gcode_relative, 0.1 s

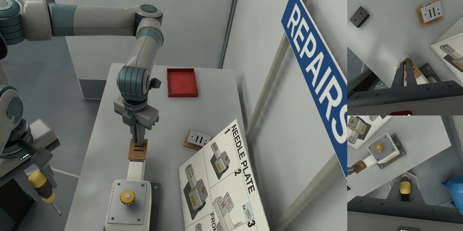R 397 -139 291, 0 0 -100, -42 -91 0, 29. L 498 161 121, 0 0 -100, 96 -27 0, 8. Base. Camera 724 -343 870, -15 64 -75, 96 27 4

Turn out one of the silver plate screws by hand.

T1 G91 G1 X0.0 Y0.0 Z0.0 A0.0 B0.0 C0.0 S0.0
T2 G91 G1 X0.0 Y0.0 Z0.0 A0.0 B0.0 C0.0 S5.5
